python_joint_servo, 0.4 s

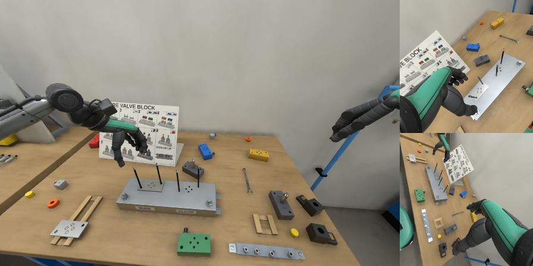R joints 17 66 50 133 108 -114 12, 271 -327 391, 0 0 -100, 86 50 0, 96, tips 15 -12 123, 21 106 124, 4 106 125, -13 107 122, -28 104 102. L joints 79 57 -62 107 86 -77 21, 486 158 230, -25 -7 -97, -85 50 18, 70, tips 15 -5 124, 21 -90 126, 4 -89 126, -12 -90 122, -28 -92 108. Torso joints 267. Base. Camera 135 -11 540, 82 -10 -56, -11 -99 1
right.servo_j([0.298, 1.156, 0.873, 2.326, 1.878, -1.993, 0.213])
right.gripper.move(0.096)
right.move_thumb(0.015, -0.012, 0.123)
right.move_index(0.021, 0.106, 0.124)
right.move_middle(0.004, 0.106, 0.125)
right.move_ring(-0.013, 0.107, 0.122)
right.move_little(-0.028, 0.104, 0.102)
left.servo_j([1.370, 0.991, -1.074, 1.870, 1.499, -1.351, 0.369])
left.gripper.move(0.070)
left.move_thumb(0.015, -0.005, 0.124)
left.move_index(0.021, -0.090, 0.126)
left.move_middle(0.004, -0.089, 0.126)
left.move_ring(-0.012, -0.090, 0.122)
left.move_little(-0.028, -0.092, 0.108)
torso.move(0.267)
base.move(0.000, 0.000, 0.000)

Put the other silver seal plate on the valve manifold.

left.servo_j([1.300, 1.038, -0.983, 1.719, 1.831, -1.505, -0.493])
left.gripper.move(0.071)
left.move_thumb(0.015, -0.004, 0.124)
left.move_middle(0.004, -0.090, 0.126)
left.move_little(-0.028, -0.093, 0.108)
